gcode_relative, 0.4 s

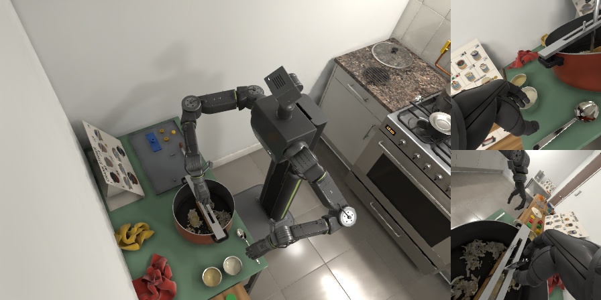R 479 73 216, 0 0 -100, 9 100 0, 21, tips 13 16 104, 13 63 105, 5 37 62, -8 34 55, -18 33 49. L 371 357 123, 0 -24 -97, -100 0 0, 35, tips 13 -15 105, 18 -63 105, 3 -63 105, -10 -64 102, -24 -66 92. Base. Camera 820 720 1620, -33 -49 -81, -88 48 6

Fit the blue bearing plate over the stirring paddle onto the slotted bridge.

T1 G91 G1 X-1.4 Y-7.2 Z34.3 A-0.1 B0.1 C-1.0 S21.8
T2 G91 G1 X0.0 Y0.0 Z0.0 A0.0 B0.0 C0.0 S35.6
